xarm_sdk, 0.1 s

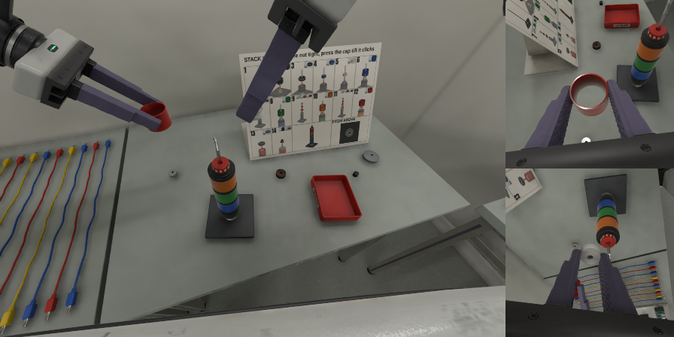R 385 -25 322, 14 41 -90, -94 34 0, 26. L 483 161 246, 8 -70 -71, -99 -11 0, 49. Base. Head -5 52. Camera 144 -7 482, 61 -5 -79, -9 -100 0
right.set_servo_cartesian([385.0, -25.2, 322.3, 179.8, 25.5, -110.0])
right.set_gripper_position(174)
left.set_servo_cartesian([483.3, 160.6, 246.3, 179.8, -45.0, -83.3])
left.set_gripper_position(328)
base.move(0.0, 0.0, 0.0)
head.move(-5.1, 52.1)

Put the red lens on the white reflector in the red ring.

right.set_servo_cartesian([375.3, 0.6, 321.2, 179.7, 26.0, -109.1])
right.set_gripper_position(148)
left.set_servo_cartesian([483.6, 160.5, 247.0, 179.9, -45.1, -83.3])
left.set_gripper_position(307)
head.move(-5.0, 52.1)
